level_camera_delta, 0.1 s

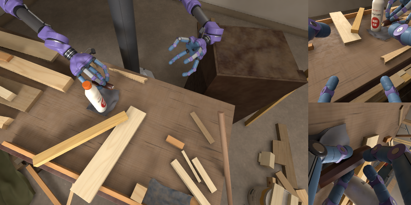R -251 656 425, 69 60 -41, 20 -70 -68, 34, tips 0 -31 179, 22 0 176, 0 23 176, -31 2 179. L 146 598 526, -77 15 -62, -54 -66 52, 136, tips 0 77 179, 78 0 178, 0 -78 179, -78 0 179. Camera 1500, 3 90 43, 100 -3 0

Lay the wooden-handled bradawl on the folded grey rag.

R501519496500500501485t500505498i500500500m500500500r508494497 L500500500t500500500i500500500m500500500r499500500
